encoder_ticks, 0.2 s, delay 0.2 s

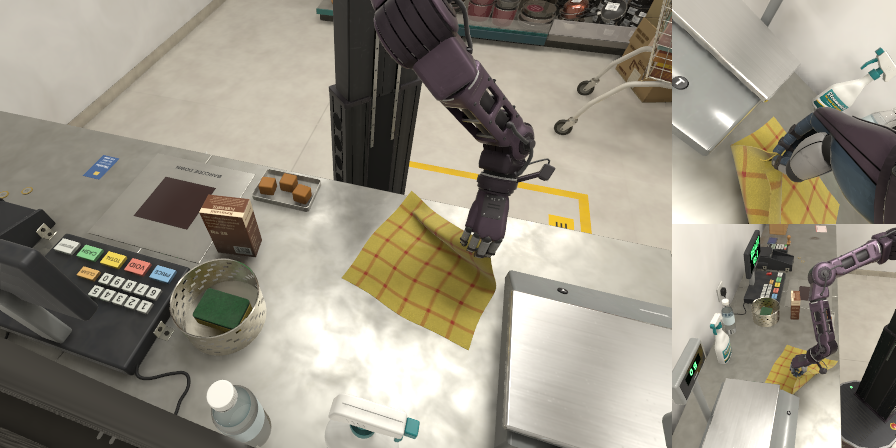R joints 80 19 -133 83 47 -65 137, 524 -148 109, 0 0 -100, 72 -70 -1, 0, tips 13 36 103, 17 47 105, 4 45 104, -10 41 102, -23 43 92. Torso joints 904. Camera 778 -568 717, -56 26 -78, 46 89 -3
2955,2269,532,2993,2577,1303,3609,0,13,36,103,17,47,105,4,45,104,-10,41,102,-23,43,92,904

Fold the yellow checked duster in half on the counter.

2837,2326,625,2813,2429,1509,3369,0,13,41,101,18,42,103,4,44,104,-10,41,102,-23,43,92,905
